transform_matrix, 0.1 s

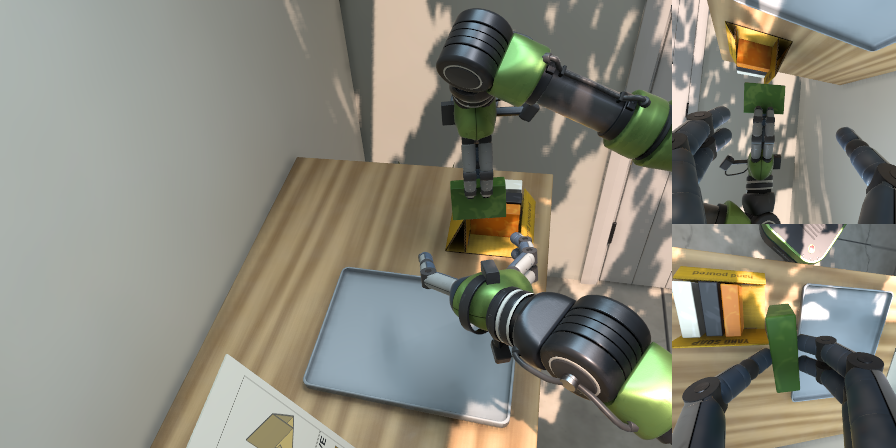R 612 30 173, -17 14 -97, -63 74 22, 19, tips 0 -18 144, 12 19 146, -12 19 146. L 519 161 195, 69 -59 -41, 65 76 0, 102, tips 0 60 145, 12 -59 147, -12 -59 147. Base. Camera 219 551 774, 59 -38 -71, -67 -73 -16
right matrix: -0.757 -0.631 -0.171 0.612 -0.653 0.744 0.143 0.030 0.037 0.220 -0.975 0.173; gripper: 0.019; thumb: 0.000 -0.018 0.144; index: 0.012 0.019 0.146; middle: -0.012 0.019 0.146
left matrix: -0.309 0.650 0.694 0.519 0.262 0.760 -0.595 0.161 -0.914 -0.001 -0.405 0.195; gripper: 0.102; thumb: 0.000 0.060 0.145; index: 0.012 -0.059 0.147; middle: -0.012 -0.059 0.147
base: 0.000 0.000 0.000

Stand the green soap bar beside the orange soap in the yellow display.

right matrix: -0.799 -0.601 -0.030 0.604 -0.601 0.799 -0.003 0.019 0.026 0.015 -1.000 0.169; gripper: 0.005; thumb: 0.000 -0.002 0.138; index: 0.012 0.005 0.141; middle: -0.012 0.006 0.142
left matrix: -0.308 0.650 0.695 0.515 0.263 0.760 -0.594 0.165 -0.914 0.000 -0.405 0.196; thumb: 0.000 0.061 0.145
